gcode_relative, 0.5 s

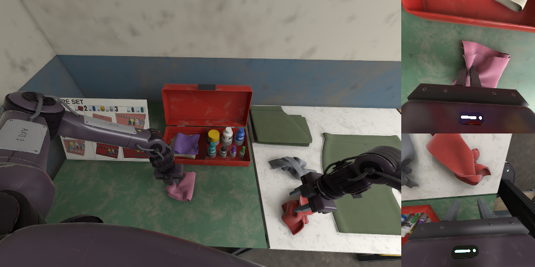R 407 -237 133, -7 24 -97, -96 -26 0, 44. L 394 224 15, 3 -11 -99, 26 -96 12, 8. Base. Head 17 52. Camera 127 22 758, 59 18 -79, 30 -96 0

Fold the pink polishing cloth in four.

T1 G91 G1 X0.3 Y0.1 Z-0.1
T2 G91 G1 X0.4 Y-0.7 Z11.0 A0.2 B0.0 C0.0 S4.3
